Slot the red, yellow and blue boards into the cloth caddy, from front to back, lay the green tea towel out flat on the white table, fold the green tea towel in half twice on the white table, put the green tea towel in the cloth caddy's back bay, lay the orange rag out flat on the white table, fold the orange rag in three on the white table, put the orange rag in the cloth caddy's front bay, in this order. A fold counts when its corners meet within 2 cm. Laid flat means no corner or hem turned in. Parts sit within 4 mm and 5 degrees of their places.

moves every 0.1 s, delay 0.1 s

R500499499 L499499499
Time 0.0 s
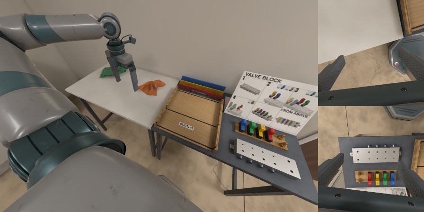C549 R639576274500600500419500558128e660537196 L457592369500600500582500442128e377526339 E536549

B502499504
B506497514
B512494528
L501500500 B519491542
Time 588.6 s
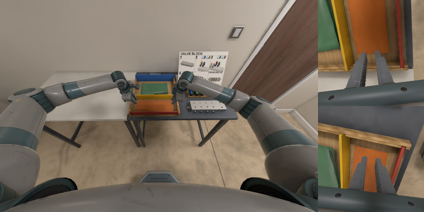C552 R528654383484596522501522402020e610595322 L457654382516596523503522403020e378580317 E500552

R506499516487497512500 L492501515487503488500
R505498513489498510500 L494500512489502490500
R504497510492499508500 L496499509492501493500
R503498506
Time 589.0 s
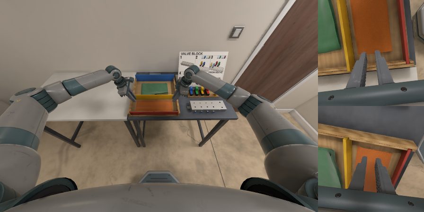C552 R529654388472596507502508400020e609594322 L454655387528596508502508400020e379580317 E500552

L499498502498500498500
hold
hold
R500499499500500500500
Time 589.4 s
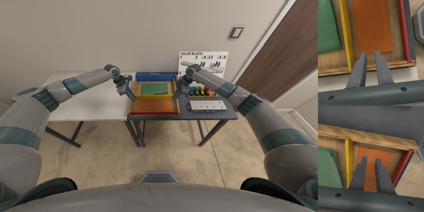C552 R530654389469595504502505400020e608594323 L454654388531595505502505400020e380580318 E500552

hold
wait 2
R500498502501500499540 L501498502501500501540
R499498507502500497540 L502498506502500503540e508495508
R498497514503501495540 L503497513503500505540
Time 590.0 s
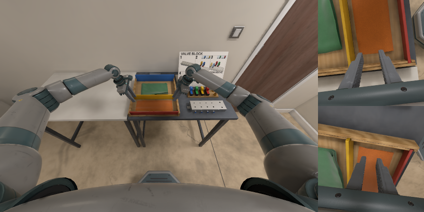C552 R530654390469595505502505400040e608594323 L454654389530595506502505400052e380580318 E500552

R496497519504501493540 L504496520505499507540
R495496523505501491540 L505495524506499508540
R495496525506501491523 L506496525506499509516
R495496525507501490500 L505495525506498510500
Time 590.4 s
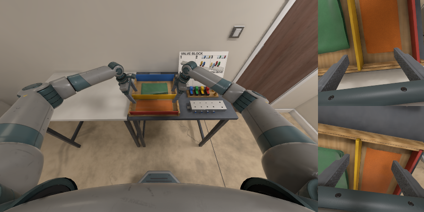C552 R528653396477597509501509400114e603591327 L455653395523597510502510401115e384578322 E500552

R495496525507502491500 L505495525506498510500
R494496525507502491500 L506495525506498510500
R495496525506502490500 L506495526506499510500
R495494525506501490500 L506495525506499510500
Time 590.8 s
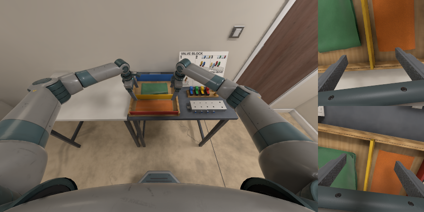C552 R526652404487598516501516401115e596589331 L456652403513598516503516401114e392576327 E500552

R496495524506501490500 L505497524506499510500
R496501521506501492500 L504502522506499508500
R495507518505501493500 L505507518505499507500
R497515513 L503515512
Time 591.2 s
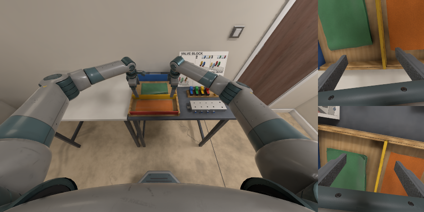C552 R525652412497598522502522402115e587585335 L458652411503597522502522402114e400574331 E500552

R498520508 L501521506
R500523503 L500524502
R500524499 L499524500e509511500
R501520498501500500500 L500520500
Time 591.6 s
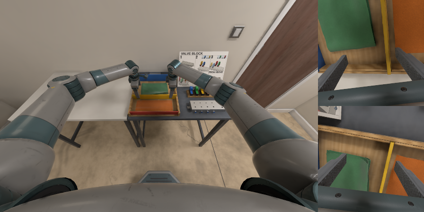C552 R524658415500597523502523403115e582587335 L458659413500597524502524403114e405577332 E500552

R501515498 L501515500
R501509499
hold
hold
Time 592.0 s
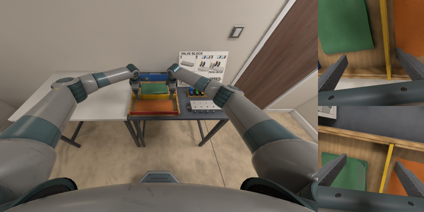C552 R524664414500597524502524403115e581590334 L458664414500597524502524403114e406579332 E500552

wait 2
R500500499 L500501498
R499502499 L500502498
R499504499 L500504498
R499506499e493500501 L500504499501500500500
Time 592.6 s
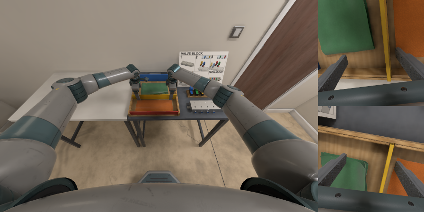C552 R524664415500597524502524403115e581590334 L458665414500597524502524403114e406580332 E500552

R498506499 L500505498
R498506499 L501505498
R498505499 L500504498
R499505499 L500503499
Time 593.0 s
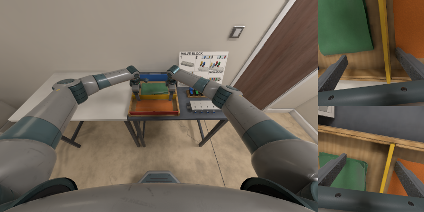C552 R524667415500597524502524403115e580591334 L458667414500597525502525403114e406581332 E500552

L500503499
hold
R500503499
hold
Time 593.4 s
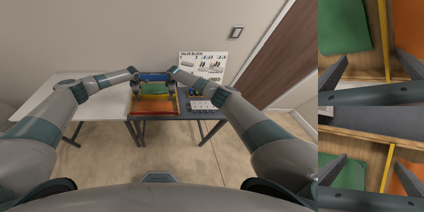C552 R523667415500597523502523403115e579591335 L458667414500597524502524403114e407581332 E500552

hold
R500502497 L500502498
R500502496 L500501498
R500502495 L500501497
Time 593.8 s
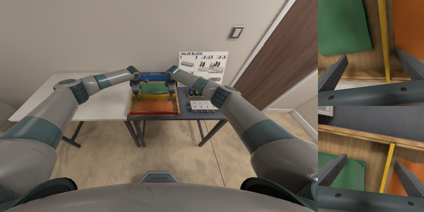C552 R523667415500597523502523403115e578591335 L458667414500597524501524403114e407581332 E500552

R500502495 L499501496
R500502495 L499501496
R500502495 L499501495
R501502494
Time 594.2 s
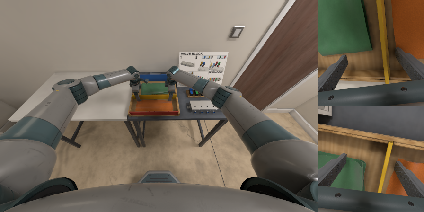C552 R523667414500597523502523403115e580591334 L458667413500597524502524403114e406581332 E500552

R501502494 L500501496
L500501496
R502501495 L500500496
hold
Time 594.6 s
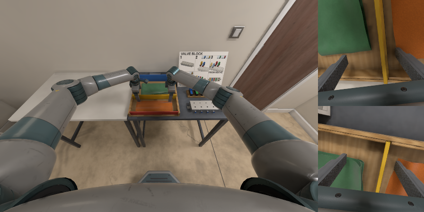C552 R523667413499597524502524403115e581592334 L458667412500597524502524403114e405581332 E500552

hold
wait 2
R501499498 L499499499
R501497499 L499498499
R501495499 L500496499
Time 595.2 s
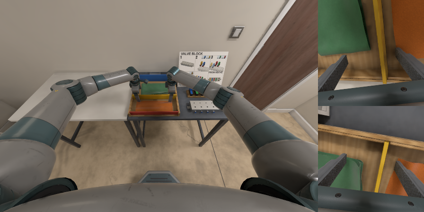C552 R523667412500597524502524403115e581592334 L458667412500597524502524403114e405581331 E500552

R501492500 L500494499
R500491500 L501491500
R500491500 L501490500
R500491500 L501490499
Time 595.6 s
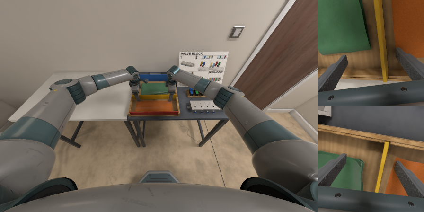C552 R524665412500597524502524403115e582591334 L458665412500597525502525403114e404581331 E500552

R501492501 L500491499
R501492501 L500491499
R501493501 L500492500
L500494500
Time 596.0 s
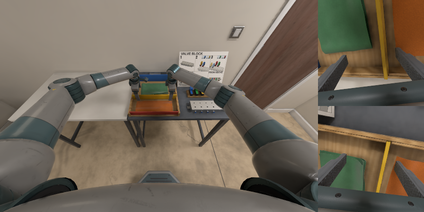C552 R524663413500597524502524403115e582590334 L458663412500597525502525403114e404579331 E500552

L500496499
hold
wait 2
R500496497 L501497498
R500493496 L501494497
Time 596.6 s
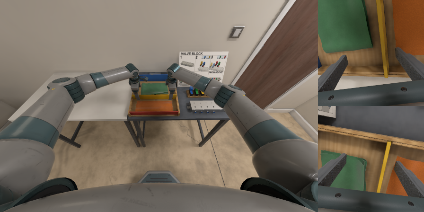C552 R524662413500597524502524403115e582590334 L458662412500597525502525403114e404579331 E500552

R500488494 L502489495
R499484493500501500500 L503485493499500500500
R497481492 L503482492
R497481491 L503483491
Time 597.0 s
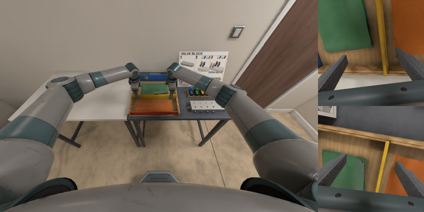C552 R524660412500597524502524403115e583589334 L459659411500597525502525403114e403578331 E500552

R498483492 L503486492
R499487494499500500500 L503489493
R500491496
hold
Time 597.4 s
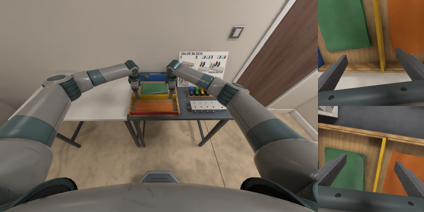C552 R523654410500597524501524403115e585587335 L459655409500597524502524403114e401576331 E500552

hold
hold
R500499499
hold
R500499498500500500460 L500499498500499500460
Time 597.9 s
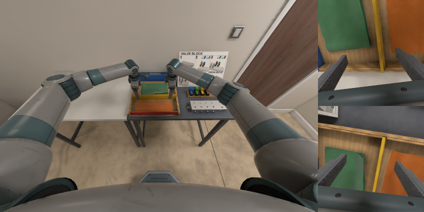C552 R523653409500597523501523403115e585586335 L460654408500597524502524403114e401575331 E500552

R500500495500500500460 L500499494499499500460
R499501491499500500472 L501499490499500500460
R498502484 L502500483498500500488
R497502477498500500500 L504501477497500500500
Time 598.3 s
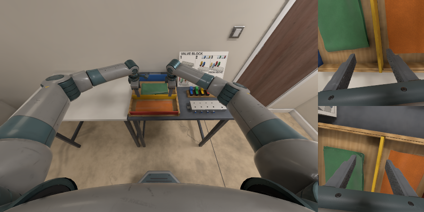C552 R522654408500597523501523403070e585587335 L460654407500597523502523403070e401575331 E500552

R497502473497500500500 L505502473497500500500e495501498
R496502471497500500500e507503497 L506503471496500500500
R496502470497500500500 L506503470
R496502470496500500500 L505502470496500500500
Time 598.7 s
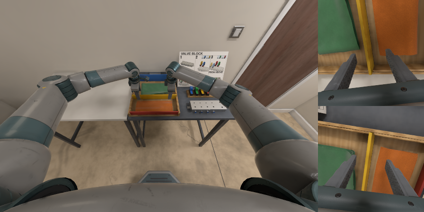C552 R521655400500598520501520402070e588588333 L461655399500598520502520402070e398575330 E500552

R496502471 L505502470496500500500
R496503471496500500500 L506502470496500500500
R497504471496500500500 L506502471496500500500
R497504472496500500500 L505501471496500500500
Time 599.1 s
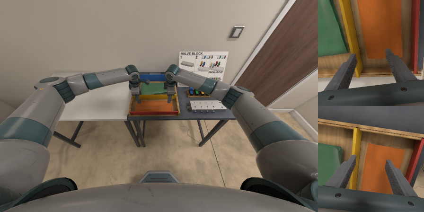C552 R520656391500599517501517401070e590590332 L463656390500599516502516401070e396576329 E500552

R497503472496499500500 L504501471496500500500
R497505473 L503503472496500500500
R498510478497500500500 L502509477
R498517484 L502516484
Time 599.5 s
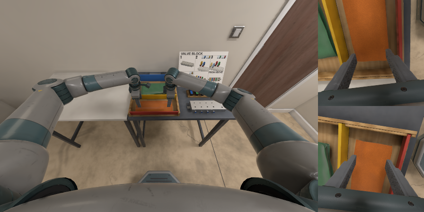C552 R519657383500599513502513401070e592592331 L464657381500599512502512401070e394577328 E500552

R499521490 L501522491
R499523494 L500524496
R499521497 L500522498
R500516498 L500516499
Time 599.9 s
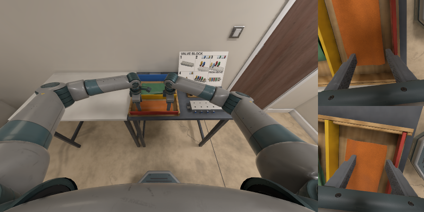C552 R518664380500599512501512401070e592596329 L464664379500599511502511401070e394581326 E500552

R500509499 L500510499
hold
hold
hold
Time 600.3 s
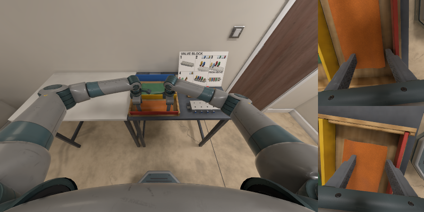C552 R518667380500599512501512401070e591598328 L464667379500599511502511401070e394583326 E500552

hold
R500501499 L501501499
R500503499 L501502499
R501505498 L501505498
R501507498 L501506498499500500500e505501502
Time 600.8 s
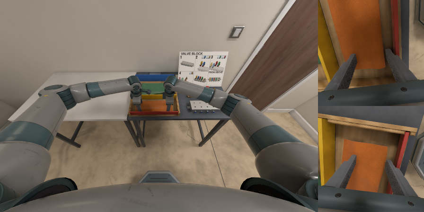C552 R518668380500599512501512401070e591598328 L465668379500599511502511401070e395584326 E500552

R501507498 L501507498
R501506499 L501505499
hold
L500501499
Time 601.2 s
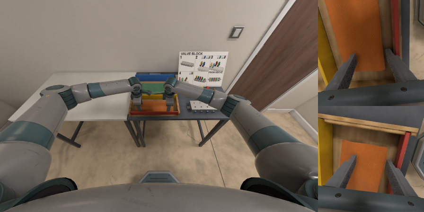C552 R518670380500599511501511401070e591599328 L465670379500599510502510401070e395584326 E500552

R501502499500500500500
hold
hold
R501502500 L500500501
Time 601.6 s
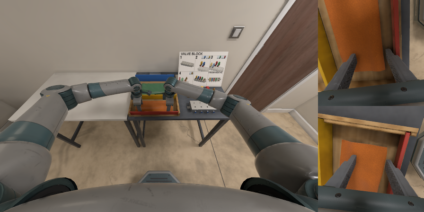C552 R518670380500599511501511401070e591599328 L465670379500600510502510401070e396584326 E500552

R501501502 L500499502
R500501503 L500499504
R500501505 L500499505
R500501506 L501499506
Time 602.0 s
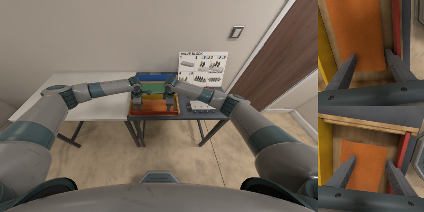C552 R518670380500599510501510401071e591599328 L465670380500600510502510401070e396584327 E500552

R500501507 L501499506
R500501508 L501499506
R500501508 L500499505
R501501508 L500499505
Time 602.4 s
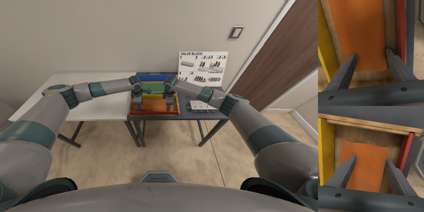C552 R518670382500600510502510400070e590599329 L465670382500600510502510401070e397584327 E500552

R501501507 L500498506501500500500
R501500507 L500499506
R500500507 L500499506
R500500507 L500499505
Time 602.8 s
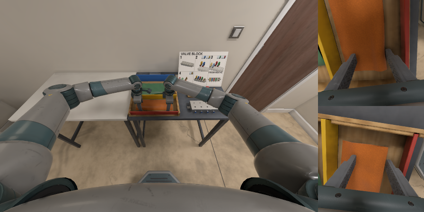C552 R519670384500600510502510400070e589598329 L465670384500599511502511401070e398584328 E500552

R500500507 L500499505
R500500506502500500500 L500499504
R501501506 L500499504
hold
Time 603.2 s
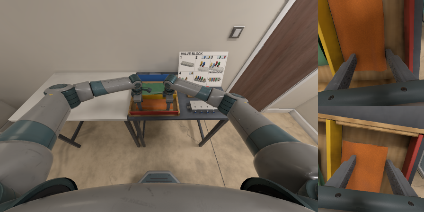C552 R518670386500599510502510401070e588598329 L465670385500599511502511401070e398584328 E500552

hold
hold
hold
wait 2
R500500503 L500499501
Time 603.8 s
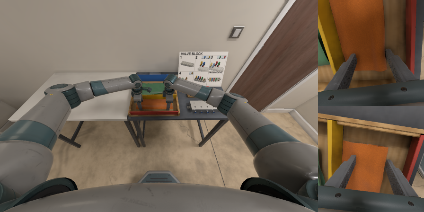C552 R518670386500599510502510401071e588598330 L465670386500599511502511401070e399584328 E500552

R500500504502500500500
R500500505 L500500503
R501500505 L500500503501500500500
R501500505502500500500 L500500503
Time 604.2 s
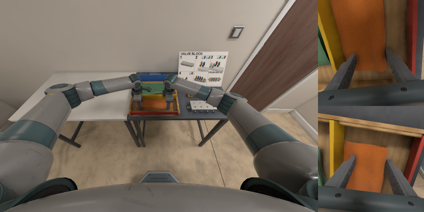C552 R518670387500599511502511401071e587597330 L464670386500599511502511401070e399584328 E500552

R502500504 L500500503
hold
hold
hold
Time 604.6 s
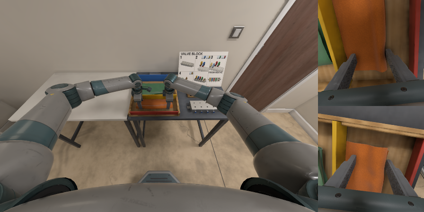C552 R519670388500599511502511401070e587597330 L464670387500599511502511401070e399584328 E500552

R501500501
hold
hold
hold
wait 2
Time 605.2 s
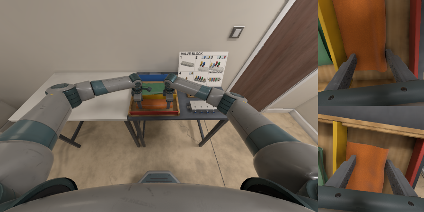C552 R519670388500599512502512401070e587597330 L464670388500599511502511401070e400584328 E500552

hold
R501499498 L500499498500500500500
R501498496499500500500 L500497497499500500500
R502496493498500500500 L499496495497500500500
R502495491497500500500 L499494492497500500500
R502494490496500500500 L499494490496500500500
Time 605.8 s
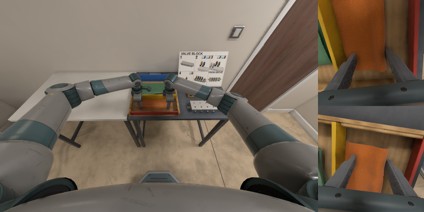C552 R519670387500599510502510401070e588597329 L464670386500600509502509400070e399583328 E500552

R501495490496500500500 L499495489496500500500
R501496491495500500500 L498496489495500500500
R502497491495500500500 L498497490495500500500
R503499491495500500500 L498498490495500500500
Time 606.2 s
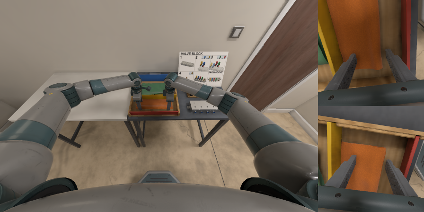C552 R519669384500600506502506400070e588597330 L464668384500600505502505400070e399583328 E500552

R503501491495500500500 L498499490495500500500
R502503493 L499502491
R501505495 L499504494
R500506497 L500506496
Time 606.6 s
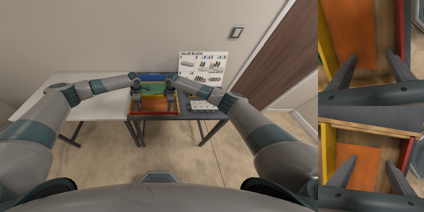C552 R520669382500600501502501400070e588597330 L463669381500600500502500400070e399583328 E500552

R500506498 L500506498
hold
hold
hold
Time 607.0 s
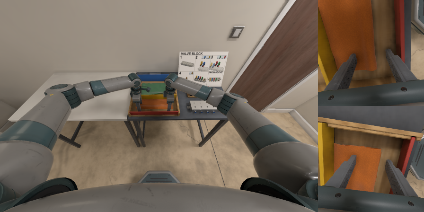C552 R520671382500600501502501400070e587598329 L463671380500600500502500400070e399584328 E500552

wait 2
L501499500
R501501500 L500499501
R501501502 L500499502
R501501503 L500499503
R500502504 L500499503
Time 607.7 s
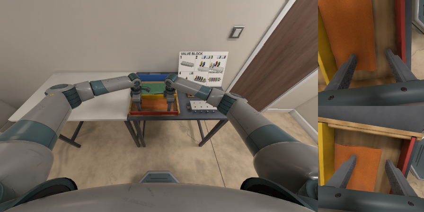C552 R520671382500600501502501400070e587598330 L463671381500600500502500400070e399584328 E500552

R500502504 L501499503
R500502503 L501499503
R500502503 L501500503
R500502503 L501500503
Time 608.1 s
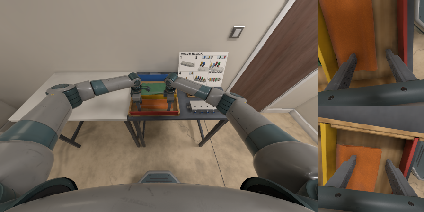C552 R520671384500600501501501400070e587597330 L463671382500600500502500400070e400584329 E500552

R500502503 L500500503
R500501504 L500499503
R500501504 L499499503
R500501504 L500500503
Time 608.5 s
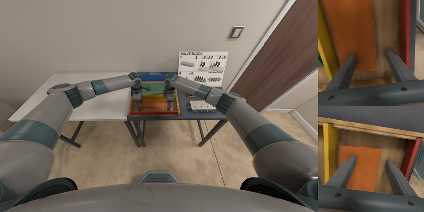C552 R520671385500600501502501400070e586597331 L463671383500600500502500400070e401584329 E500552

R501501504 L500500502
hold
hold
hold
